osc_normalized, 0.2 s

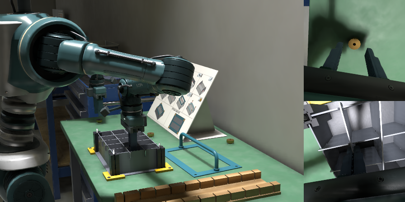R 305 -126 60, 0 0 -100, 16 99 0, 1. L 408 430 49, 0 0 -100, -7 -100 0, 46. Base. Camera -262 -1315 529, 46 86 -23, 88 -48 -3

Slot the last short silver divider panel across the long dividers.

[0.000, 0.000, 0.000, 0.000, 0.000, 0.000, 0.74, 0.000, 0.000, 0.000, 0.000, 0.000, 0.000, 0.17, 0.000, 0.000, 0.000]
